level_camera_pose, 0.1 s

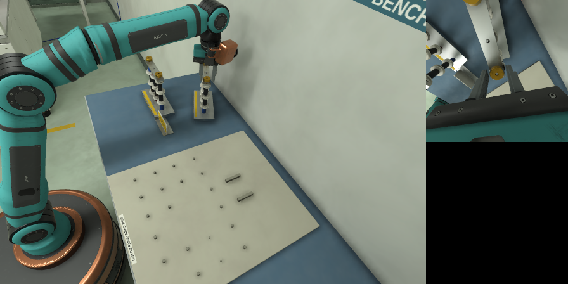R 27 503 763, 0 100 0, 100 0 1, 36. Base. Camera 701, 7 75 65, 100 -10 0
R507626441500600500600500501036 B500500500

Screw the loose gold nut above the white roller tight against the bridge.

R507624441
